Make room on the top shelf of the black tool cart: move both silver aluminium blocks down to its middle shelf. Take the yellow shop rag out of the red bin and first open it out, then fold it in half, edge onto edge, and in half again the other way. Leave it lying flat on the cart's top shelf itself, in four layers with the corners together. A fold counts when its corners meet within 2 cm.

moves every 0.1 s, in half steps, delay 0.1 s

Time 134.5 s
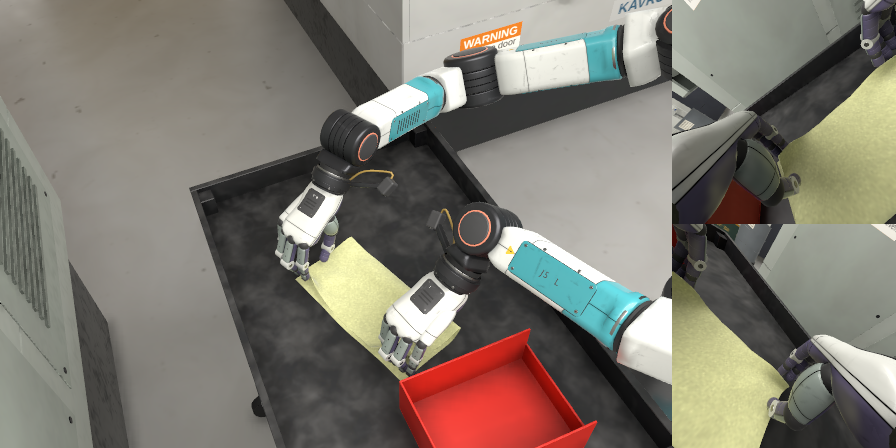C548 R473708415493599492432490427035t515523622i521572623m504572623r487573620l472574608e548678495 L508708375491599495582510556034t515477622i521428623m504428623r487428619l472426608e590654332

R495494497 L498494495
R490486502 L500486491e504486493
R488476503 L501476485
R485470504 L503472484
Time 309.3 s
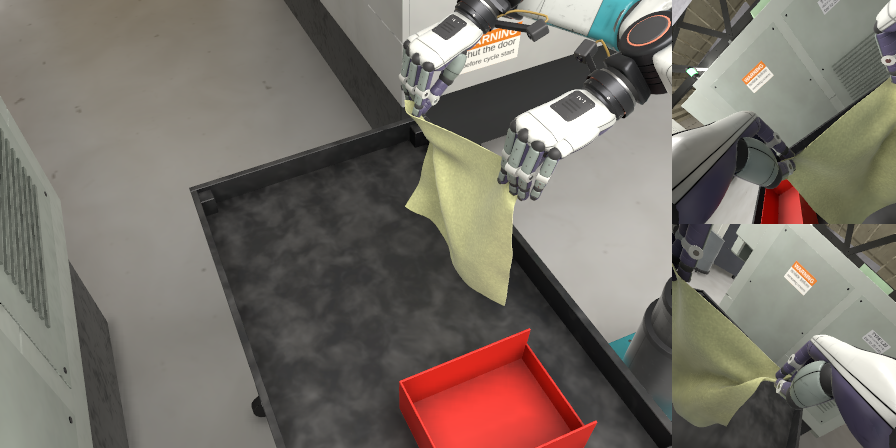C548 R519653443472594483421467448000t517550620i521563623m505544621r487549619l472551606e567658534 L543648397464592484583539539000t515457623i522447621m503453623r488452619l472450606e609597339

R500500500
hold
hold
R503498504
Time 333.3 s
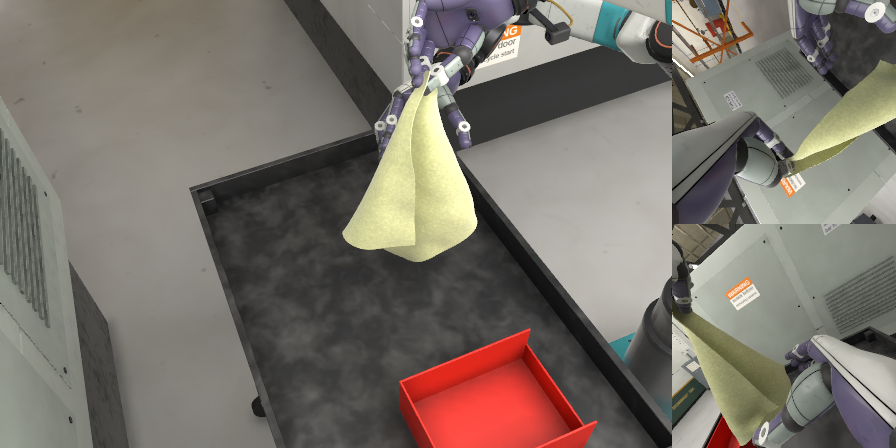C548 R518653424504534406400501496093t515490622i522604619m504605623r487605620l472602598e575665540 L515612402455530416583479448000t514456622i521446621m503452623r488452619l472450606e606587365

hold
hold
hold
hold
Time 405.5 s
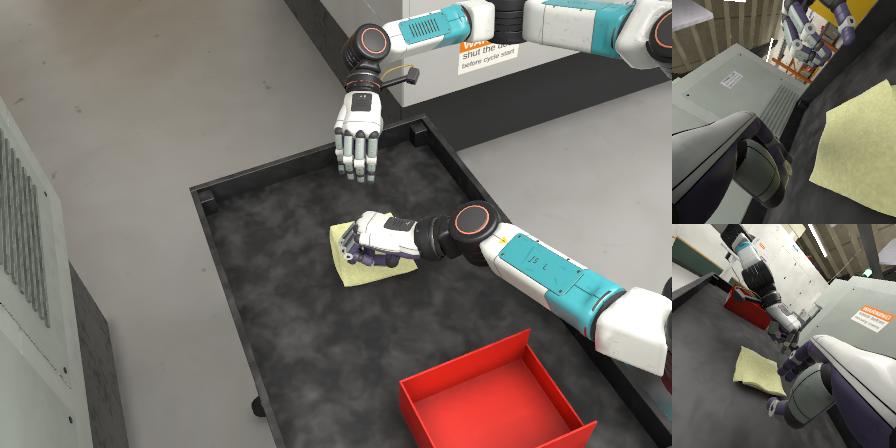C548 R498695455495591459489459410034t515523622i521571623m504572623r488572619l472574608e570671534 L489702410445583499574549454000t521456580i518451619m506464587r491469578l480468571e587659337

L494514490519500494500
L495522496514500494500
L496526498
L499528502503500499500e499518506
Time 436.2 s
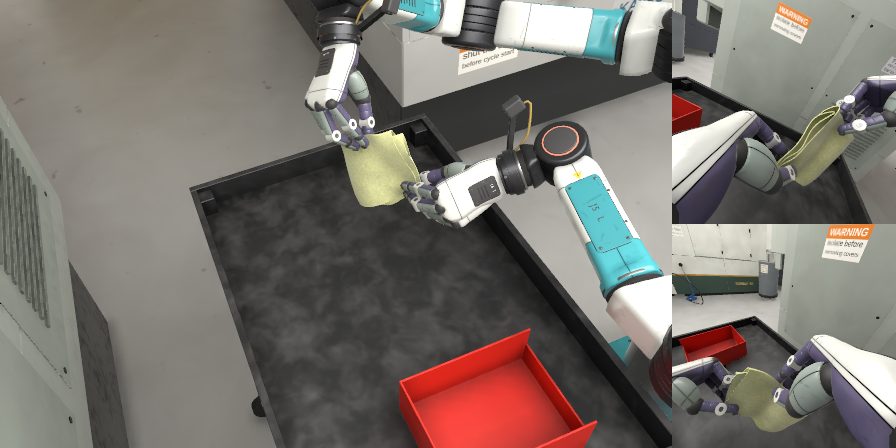C548 R496655430540586469437500422003t515538622i522554621m504558622r487553620l473552607e547657506 L513673422430545556562500578003t515465623i521447621m504448625r487453620l473450606e587664339

R497506501499500506500 L489504495488512503500
R496510503498500508500 L486506493485516504500e510484480
R496512505499500511500 L484508492482520505500e511482477
R496514505498502513500 L482508491479524506500e515484474
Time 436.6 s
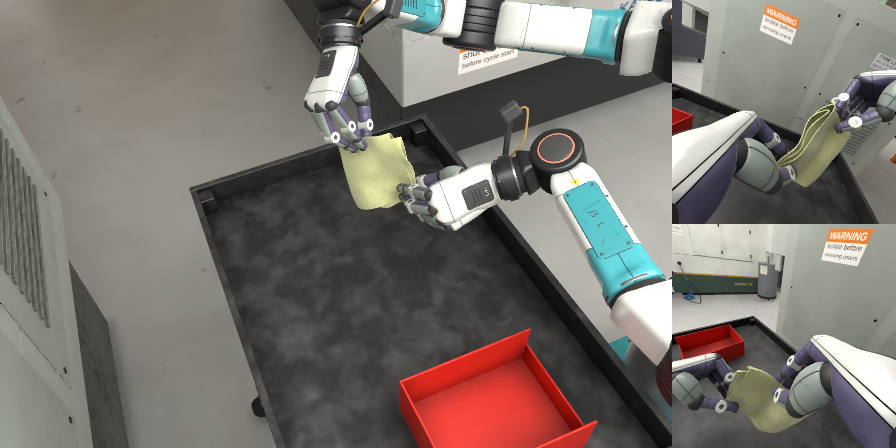C548 R495657431535588468438496422003t515538622i522554621m504558622r487553620l473552607e548658508 L511674421435549558570508571003t515465623i521447620m504448625r487453620l473450606e589661335

R494516504497502514500 L478510489477526506500e515482474
R493518505497502514500 L477510489477526506500
R493520505497502514500r501497499 L475510488475526506500
R493518505498502517500 L475510488474526507500
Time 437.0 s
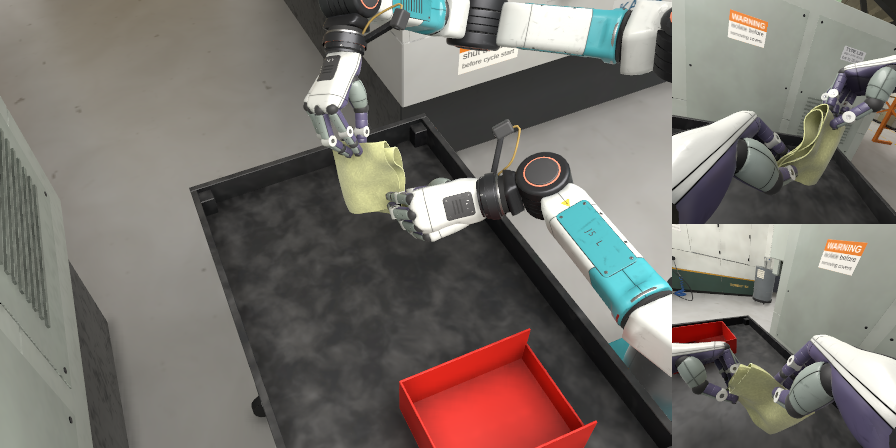C548 R493661432525591466437488423003t515538622i522554621m504558622r487553620l473552607e551661512 L506677419444557560581523554003t515465623i521447620m504448625r487453620l473450606e591657330

R493518505498502517500 L476510486476526508500
R493520505497502516500 L475510488476526508500
R493520505497502516500 L473510487474526507500e502468496
R493520505497504516500 L472508489473524509500e500462500
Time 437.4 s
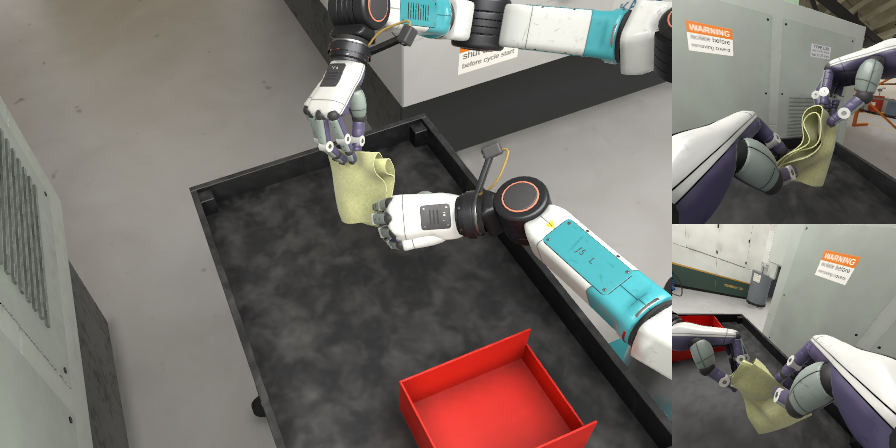C548 R491665433512593464438479424003t515538622i522554621m504558622r487553620l473552607e554664517 L500680416453566559588536530002t515465623i521447620m504448624r487453620l473450606e592652328

R493522505498504517500 L470506488474524512500
R493522505498504517500 L469506490475524510500
R493522505496504518500 L467506490473522509500
R492524507496504518500e521508526 L465502494472522511500
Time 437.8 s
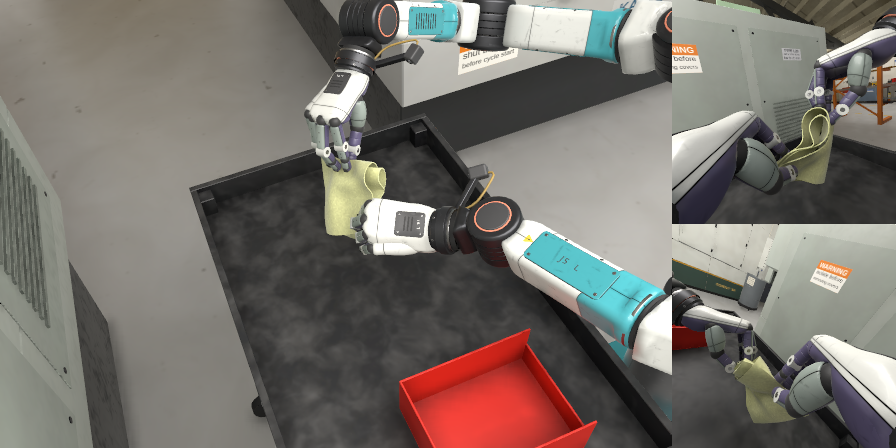C548 R488670434499593462439470427003t515538622i522554621m504558622r487553620l473552607e558667522 L494682413458574553588547505002t516465623i521447620m504448624r487453620l473450606e591645331

R493524505497504519500 L466502497473522514500
R493526505497504519500 L466502497473522514500
R493526505497504519500 L467502499473520514500
R492526507497506519500 L468500502473518514500
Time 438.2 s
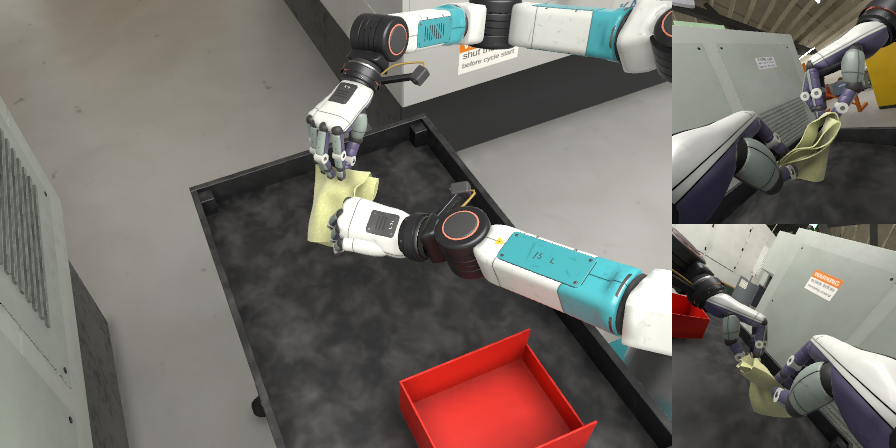C548 R486676435485591460442459429003t515538622i522554621m504558622r487553620l473552607e562669526 L486683412459580544582554480002t516465623i521447620m504448624r487453620l473450606e587638338

R493524505496506518500 L470502503475518515500
R493522505497504516500 L473502505479516512500
R494520504497504514500 L478504505481514511500
R496516503497504510500 L484500506487510509500
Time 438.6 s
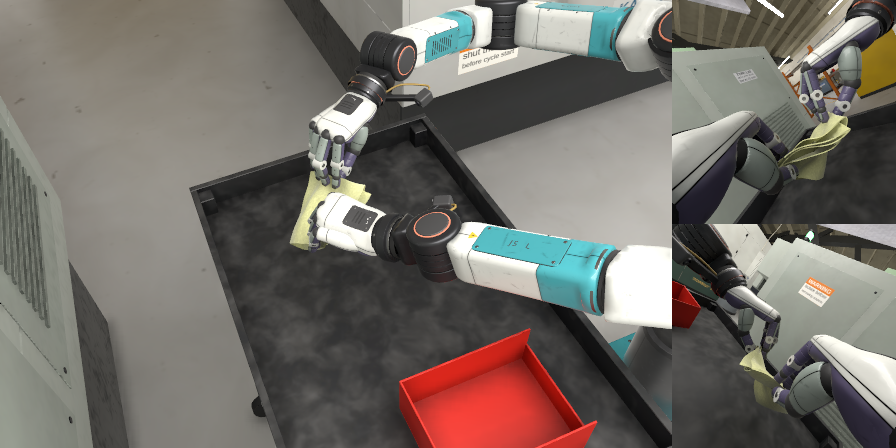C548 R484681436472587459446450432003t515538622i522554621m504558622r487552620l473552607e565671529 L479684413456583535573556460002t516465623i521447620m504448624r487453620l473450606e584636346

R499510502498502508500 L489502504490508506500
R499504502 L495500502494504504500
hold
hold
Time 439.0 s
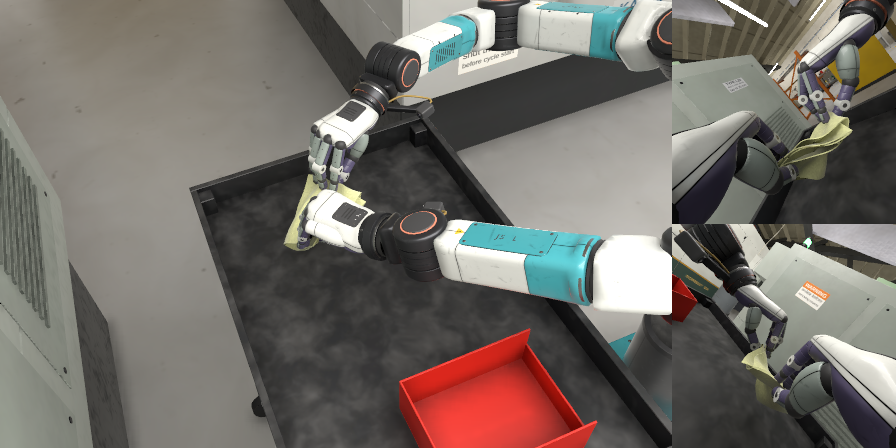C548 R483683436467585458447447434003t515538622i522554621m504558622r487552620l473552607e566672530 L477685413454583532568556452002t517465623i521447620m504449624r487453620l473450606e583636348

hold
hold
hold
hold
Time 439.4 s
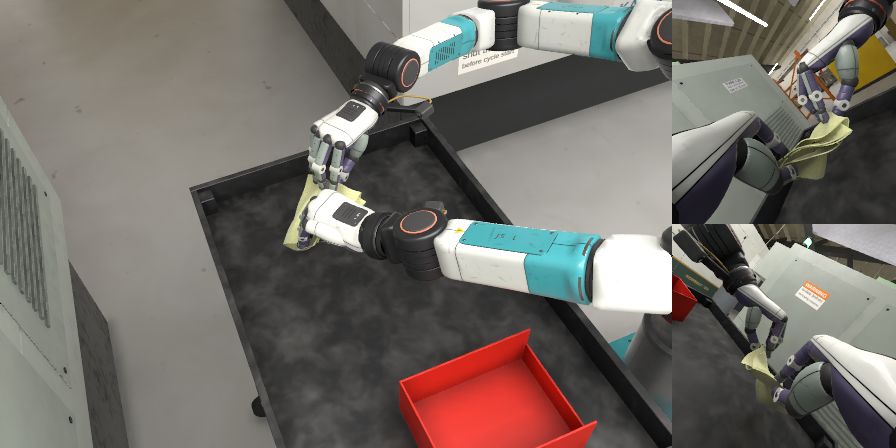C548 R483683436467585458447447434003t515538622i522554621m504558622r487552620l473552607e566672530 L477685413454583532568556452002t517465623i521447620m504449624r487453620l473450606e583637348

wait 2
R508520497 L508518497
R518542495 L518538495498500499500
R526552493 L525548494499500497500
R530552493501500498500 L529548494497500496500
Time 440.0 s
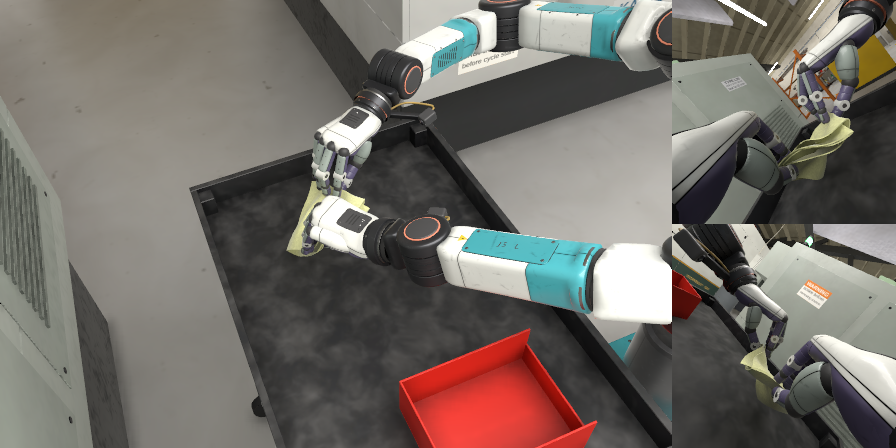C548 R485690436467585459447447434003t515538622i522554621m504558622r487552620l473552607e568674532 L479691413455584531569555452002t517465623i521447620m504449624r487453620l473450606e584641345

R536550491 L537548493497500496500
R540544491503500499500 L540540491495500496500
R541538489504500497500 L542536492496500494500
R538532490504500497500 L539530492496500494500
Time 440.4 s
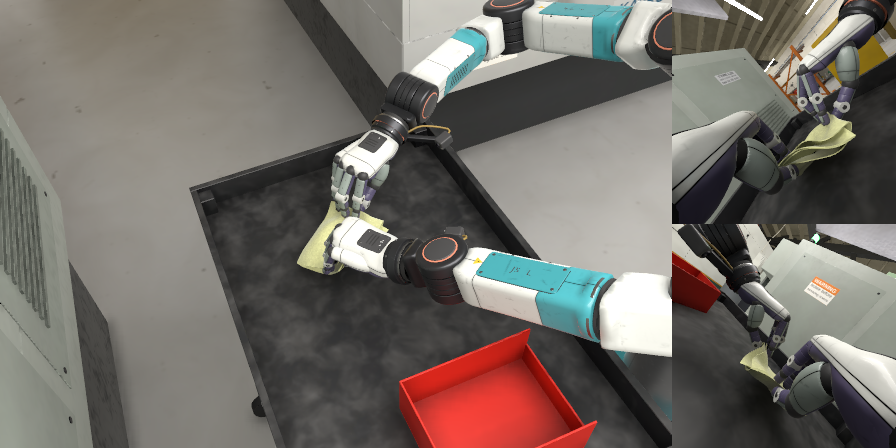C548 R493700434468586460446448433003t515538622i522554621m504558622r487552620l473552607e572676534 L487701411457586529570551451002t517465623i521447620m504449624r487453620l473450606e586645338

R537528489504500497500 L537528493496500494500
R536524491504500497500 L536522495495500493500
R536522491504500495500 L536520495495500493500
R531518491504500495500 L530518497496500494500
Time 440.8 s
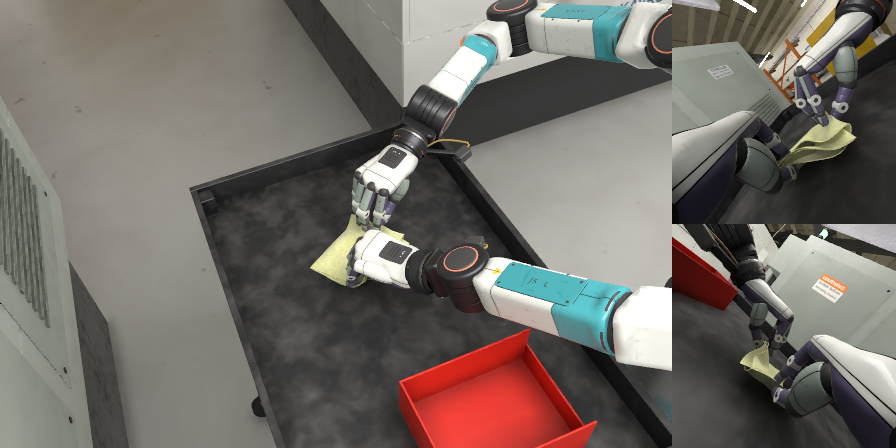C548 R501707432470587462445451432003t515538622i522554621m504558622r487552620l473552607e574678535 L496707409462589526573546450002t517465623i521447620m504449624r487453620l473450606e588644335

R519510494 L519512498
hold
hold
hold
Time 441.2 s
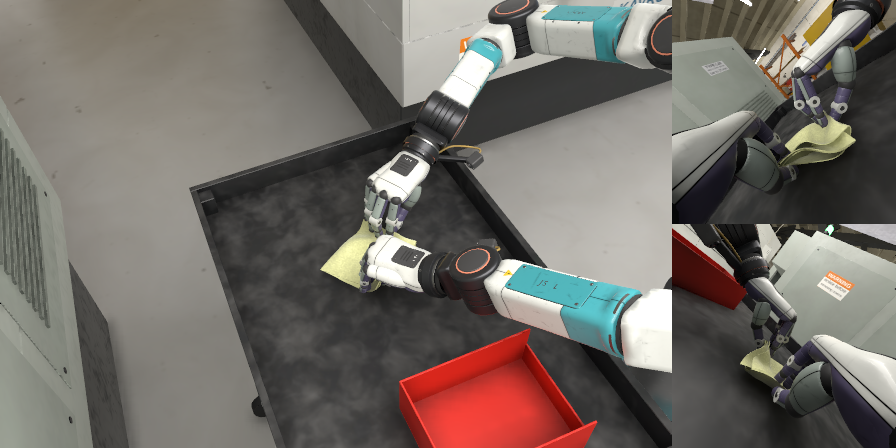C548 R505709431471588464444453431003t515538622i522554621m504558622r487552620l473552607e574679535 L499709409463590525574544449002t516465623i521448620m504449624r487453620l473450606e589644334

hold
Rt501510496i498493498m500501500r500500499l499502500
Rt500500498i499502500m500506500r500507500l498509501
Rt500490500i499513502m500511501r500514500l499515501
Rt500486500i500514502m500512501r500516500l500515501
Rt500487501i500514501l501511500
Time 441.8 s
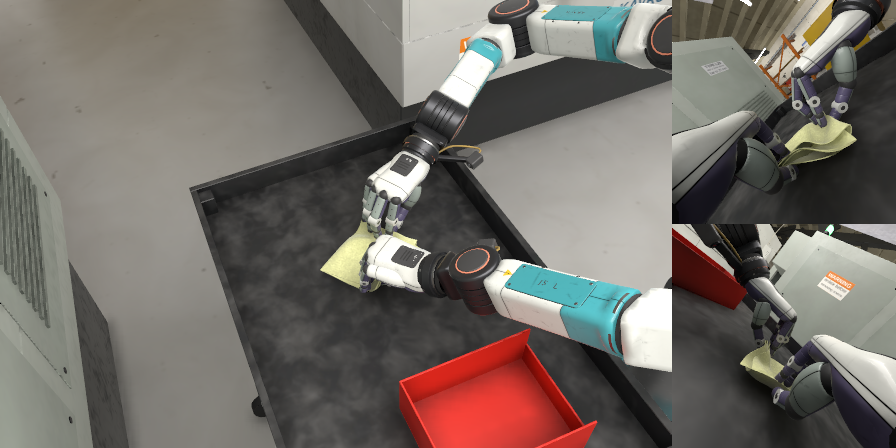C548 R505709431471588464444453431015t515534621i521562623m504566623r487562620l471564608e574679535 L499709409463590525574544449002t516465623i521448620m504449624r487453620l473450606e589644334

Ri500507500r500507500l501507500
hold
Ri500501500
hold
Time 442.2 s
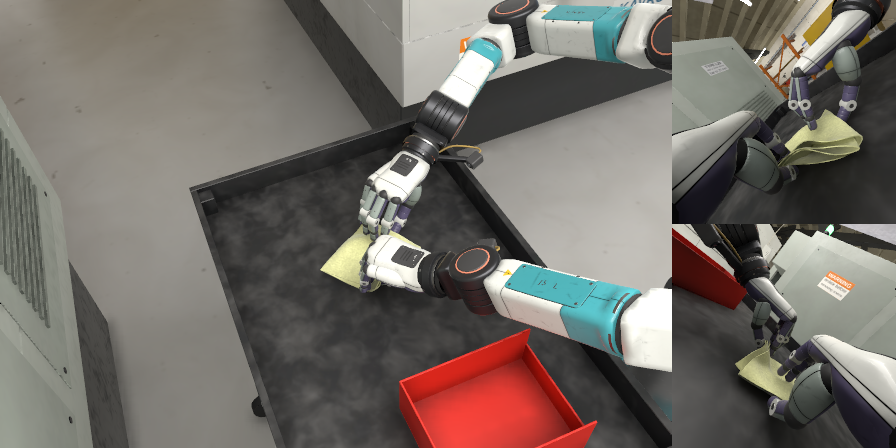C548 R505709431471588464444453431033t515524622i521571623m504571623r487572620l472573608e574679535 L499709409464590525574544449002t516465623i521448620m504449624r487453620l473450606e589644334

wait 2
R502498501
R504498502
R505496504
R505494507
R507494508
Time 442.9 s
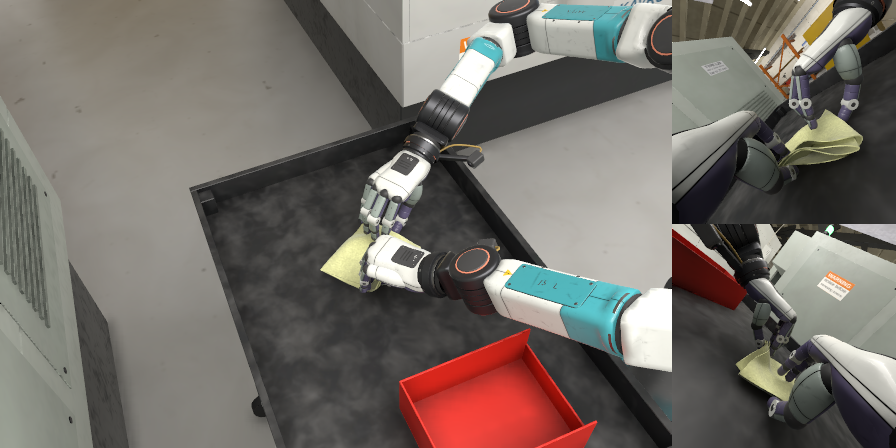C548 R505708431471588463444453431033t515524622i521571623m504571623r487572620l472573608e575678536 L499709409464590525574544449002t516465623i521448620m504449624r487453620l473450606e589644334

R507494508
R505494507
R505494507
R506494505
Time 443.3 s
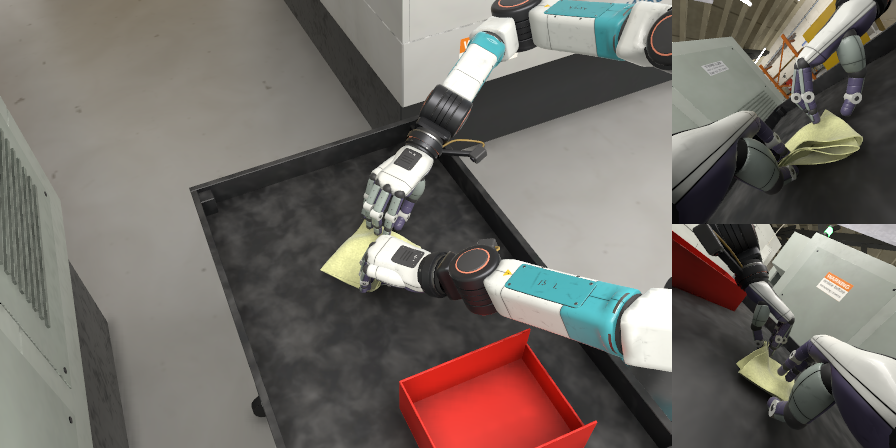C548 R506707433471588464445453431033t515524622i521571623m504571623r487572620l472573608e576676538 L499709409464590525574544449002t516465623i521448620m504449624r487453620l473450606e589644334

R510488512
R514480520
R515470525503500499500
R511462523504500497500
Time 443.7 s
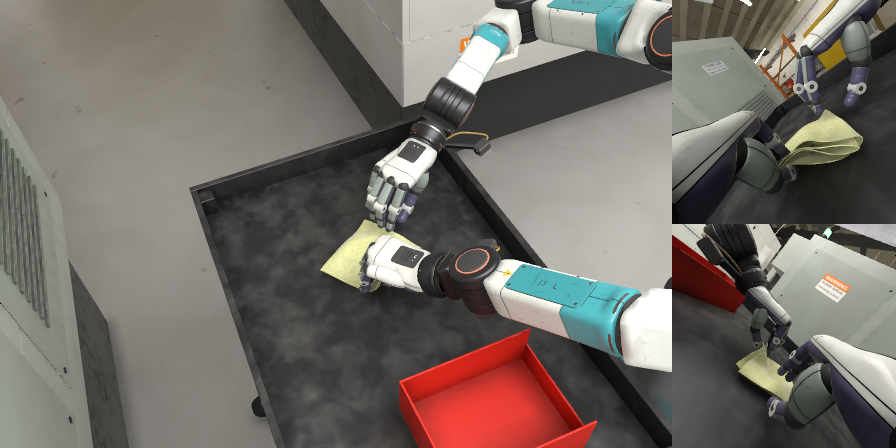C548 R509704436471589464444454431033t515524622i521571623m504571623r487572620l472573608e579670541 L499709409464590525574544449002t516465623i521448620m504449624r487453620l473450606e589644334

R503452521506500496500
R497442521510498494500
R495442520508498493500
R496450518507500495500
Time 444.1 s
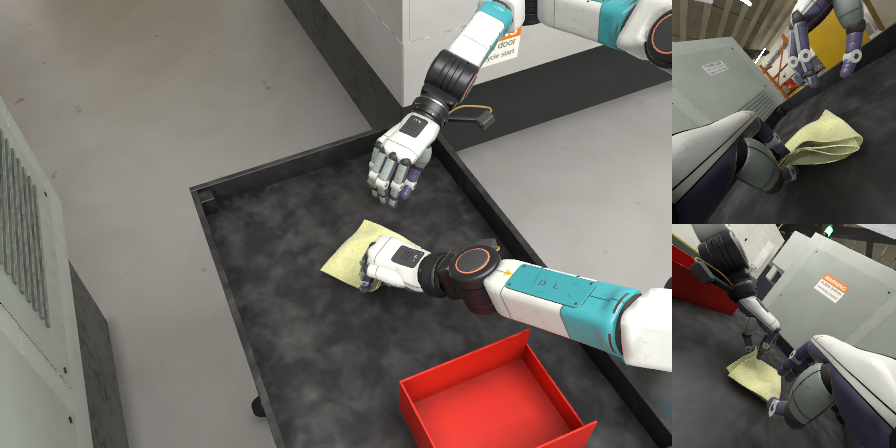C548 R509693441474591469443459428033t515524622i521571623m504572623r487572620l472573608e579664543 L499709409463590525574544449002t516465623i521448620m504449624r487453620l473450606e589644334

R497468512
R498486504501500498500
hold
hold
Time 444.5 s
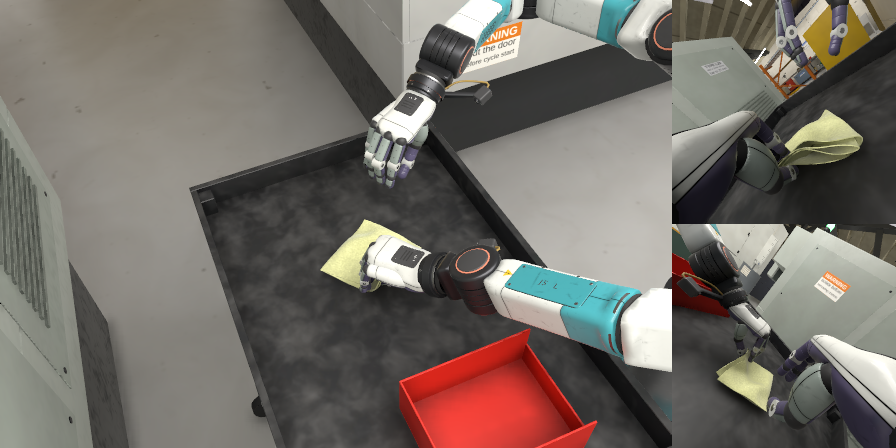C548 R509687443477593471442462427033t515524622i521571623m504572623r487572620l472573608e579663543 L499709409464590525574544449002t516465623i521448620m504449624r487453620l473450606e589644334

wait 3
R500500500
hold
hold
Lt500480492r500499500
Lt500487494i500501499m500501498r499493501l498495501
Lt499500498i500490502m499486501r499484501l498485502
Lt499510499i500485502m500482499r500480500l500479502
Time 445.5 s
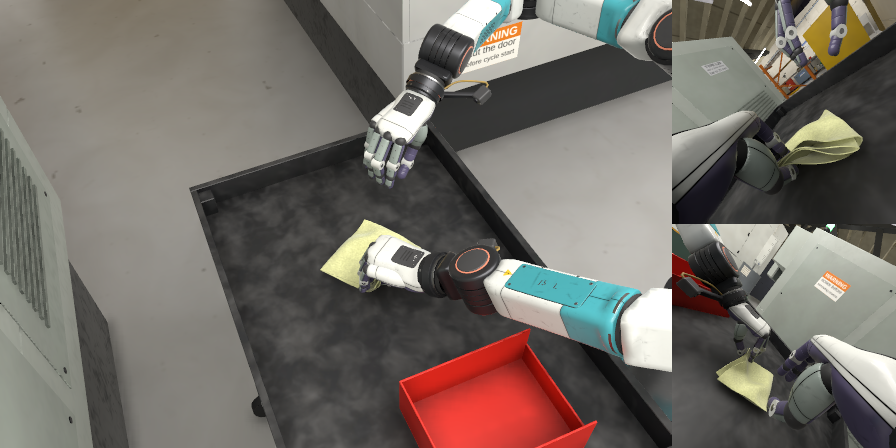C548 R508687443476593471442462427033t515524622i521571623m504572623r487572620l472573608e579663543 L499709409464590525574544449004t516464622i521444621m504445624r486446621l471444607e589644334

Lt499513500i500483502m500484499r500483499l501484501
Li500489501m500491498r501491499l501490500
Li500496500r501496499l501496500
Lt500501500m500499500
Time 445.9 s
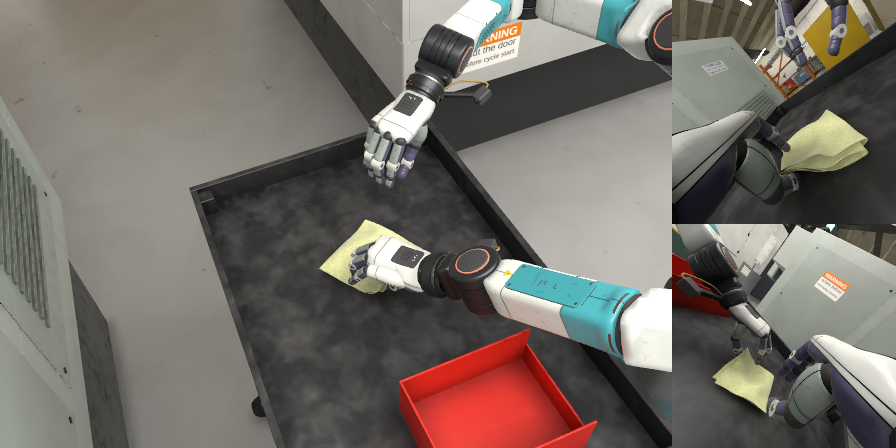C548 R508687443476593471442462427033t515524622i521571623m504572623r487572620l472573608e579663543 L499709409464590525574544449033t515476622i521429623m504429623r487429619l472427608e589644334

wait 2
L503496499
L505494498
L507494495
L507494495
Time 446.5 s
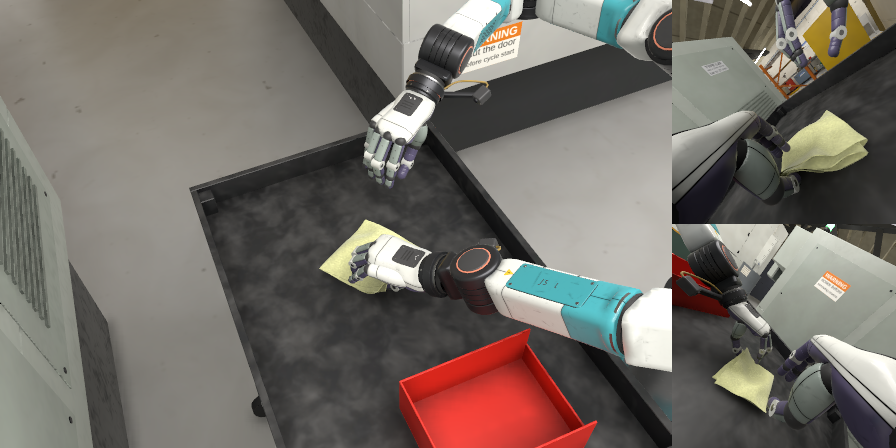C548 R508687443476593471442462427033t515524622i521571623m504572623r487572620l472573608e579663543 L500708409464590525574544449032t515476622i521429623m504429623r488429619l472427608e590643333

L507494495
L509494495
L509492495
L507492495
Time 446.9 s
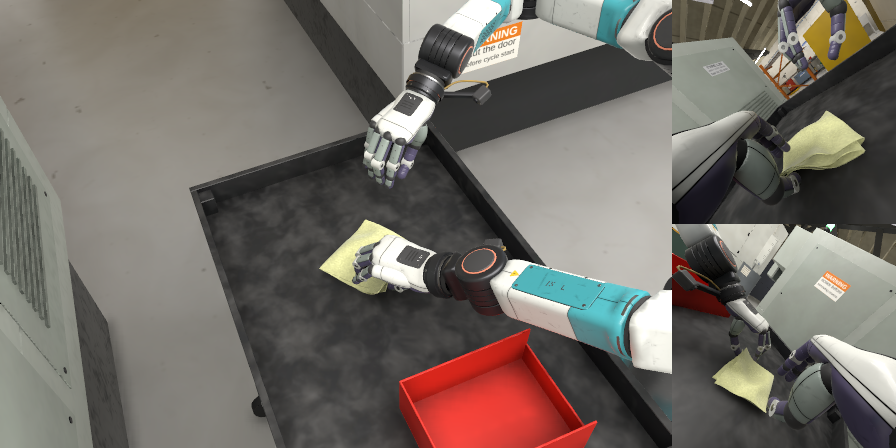C548 R508687443476593471442462427033t515524622i521571623m504572623r487572620l472573608e579663543 L501707407464590525574544449032t515476622i521429623m504429623r488429619l472427608e591642331

L507494495
L516490490e508480493
L523480485e516468486
L523470485498500499500e519464485
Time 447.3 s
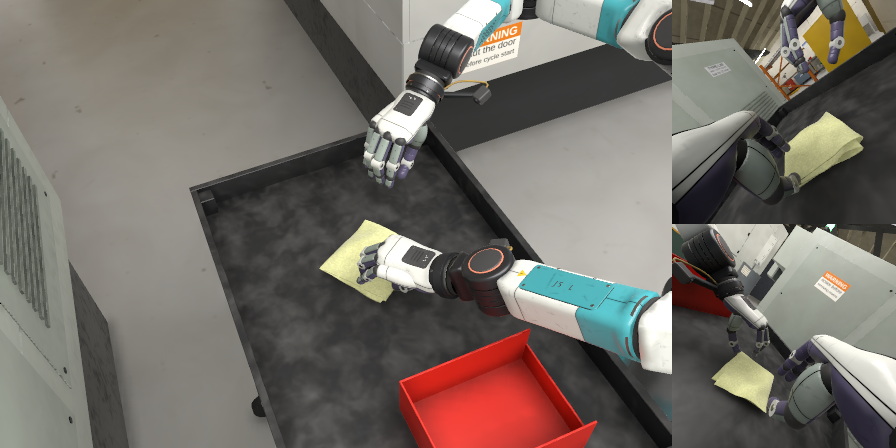C548 R508687443476593471442462427033t515524622i521571623m504572623r487572620l472573608e579663543 L504705405463590525574544449032t515476622i521429623m504429623r488429619l472427608e593638329

L518466486497500496500
L513456491
L512452493497502496500
L512456493
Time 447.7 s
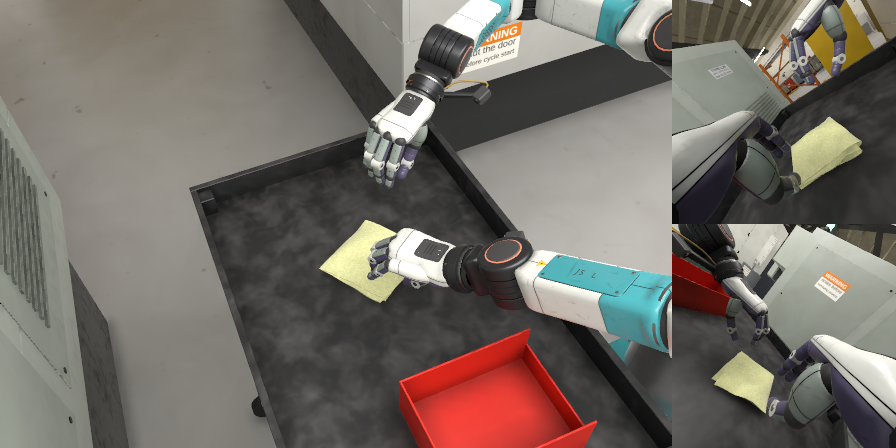C548 R508687443476593471442462427033t515524622i521571623m504572623r487572620l472573608e579663543 L508697403465591524574542449032t515476622i521429623m504429623r488429619l472427608e597627329

L509464495497500496500
L504480497
hold
hold
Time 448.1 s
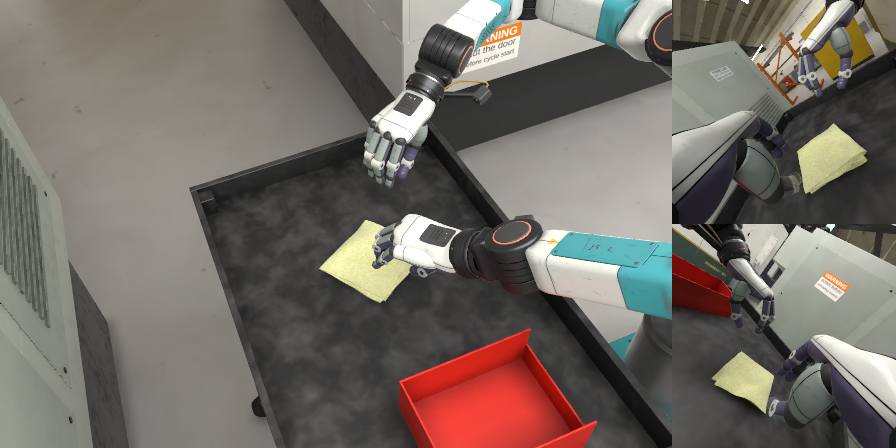C548 R508687444476593471442462428033t515524622i521571623m504572623r487572620l472573608e579663543 L509691402467592523575540448032t515476622i521429623m504429623r488429619l472427608e598621330

R505488512503502499500t500499500i500501500m500501500r500501500l500502500 L515484492501496498500t500502500i500498500m500498500r500498500l500498500
R512472526504502497500t500496500i500505500m500505500r500505500l500505499 L531468486499492497500t500505500i500494500m500495500r500494500l500495499
R520460536504502497500t500492500i500508500m500508500r500508500l500508499 L545454482497490496500t500509500i500491500m500492500r500491500l500492499
R520456541504502497500t500490500i500510500m500510500r500510500l501509498 L551448478497490496500t500511500i500490500m500490500r500490500l500491498
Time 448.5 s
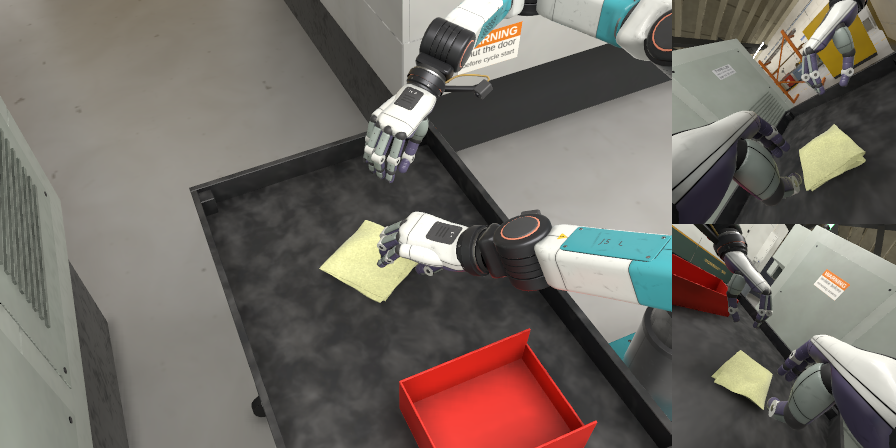C548 R510684447477593472441464428038t515521622i521574623m504574623r487575620l472576607e582658545 L513686400467592521578539450039t515479622i521425623m504426623r488425619l472423607e604613329

R520456541504502495500t500489500i500511500m500511500r500511500l500510497 L551446478496490494500t500511500i500489500m500489500r500489500l500492498
R517458537504504495500t500488500i500511500m500511500r500511500l500510497 L546450478496490494500t500511500i500491500m500489500r500489500l500492498
R515468534 L537460483497492496500i500493500l500493498
R510476525504502497500 L529470487499494497500
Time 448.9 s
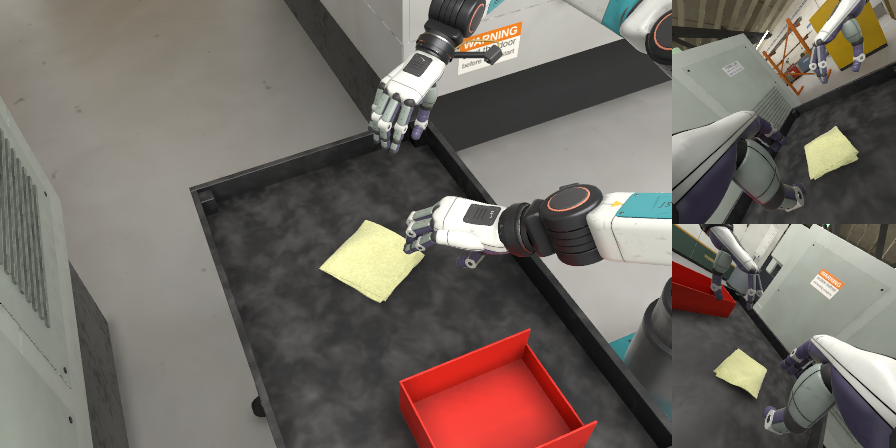C548 R514675456479595476438468428065t515508622i521588623m504588623r487588620l472588605e589648549 L524675395469594517582535456065t515492622i521412623m504412623r488411619l472413605e615599330

R505486512 L517484493499496497500r500499500
L505494498
hold
hold
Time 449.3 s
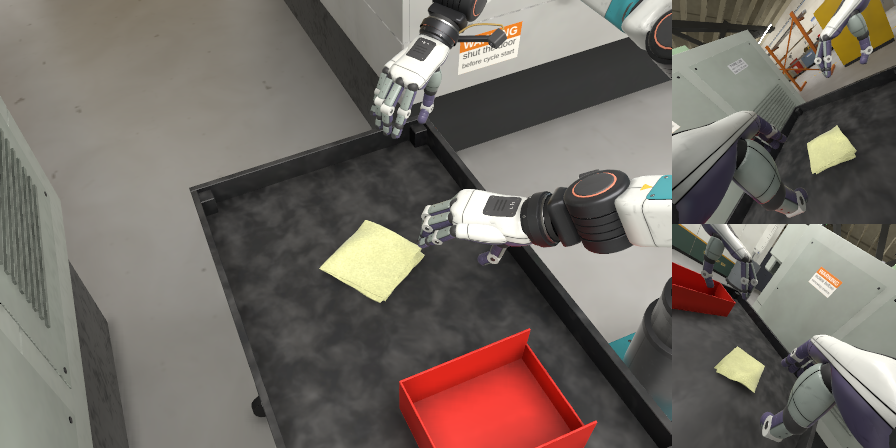C548 R515672459480595477438470428070t515505622i521590623m504590623r487590620l472590604e590647550 L527672393470594516584534458070t515495622i521410623m504410623r488409619l472410604e618596331

hold
hold
hold
hold
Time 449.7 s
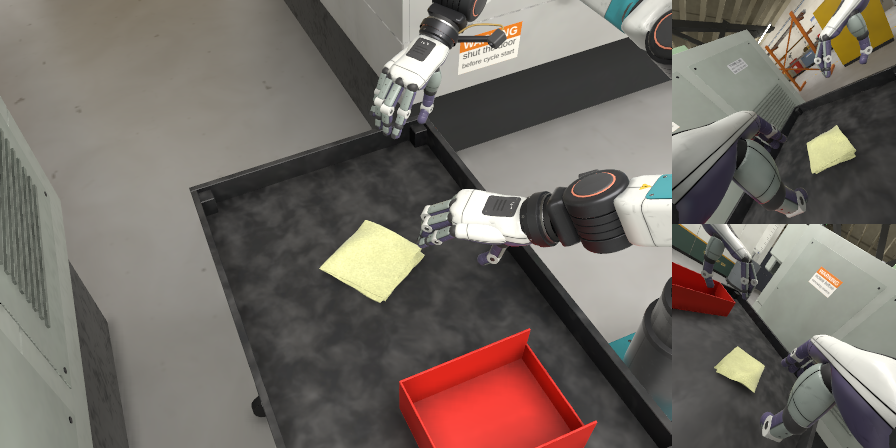C548 R515672459480595477438470428070t515505622i521590623m504590623r487590620l472590604e590647550 L527672393470594516584534458070t515495622i521410623m504410623r488409619l472410604e618596331

hold
hold
hold
hold
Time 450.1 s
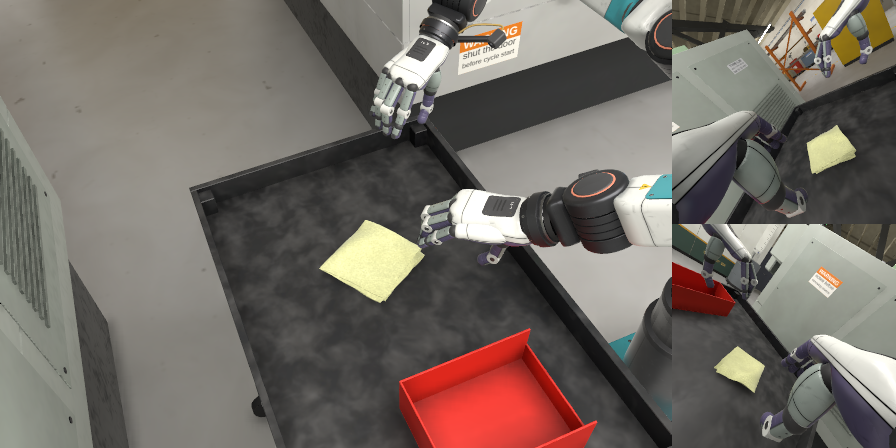C548 R515672459480595477438470428070t515505622i521590623m504590623r487590620l472590604e590647550 L527672393470594516584534458070t515495622i521410623m504410623r488409619l472410604e618596331

done
